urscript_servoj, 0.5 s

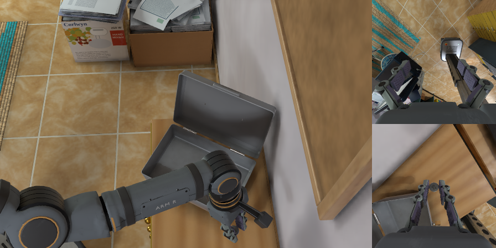R joints 22 43 54 25 -76 64, 468 -631 83, 2 -28 -96, -100 -7 0, 24. L joints -2 134 119 130 -69 22, 402 336 431, 0 0 -100, 0 -100 0, 106. Torso joints 897. Camera 188 -743 998, 38 36 -85, 67 -74 -1
servoj([0.3763, 0.7504, 0.9358, 0.4357, -1.3322, 1.1253]) # right
rq_move(198) # right
servoj([-0.0273, 2.3413, 2.0764, 2.2624, -1.2013, 0.3828]) # left
rq_move(0) # left
set_torso([0.897])

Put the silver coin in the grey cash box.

servoj([0.3874, 0.6293, 1.1265, 0.3131, -1.5023, 1.2490]) # right
rq_move(217) # right
servoj([-0.0294, 2.3437, 2.0749, 2.2645, -1.1995, 0.3810]) # left
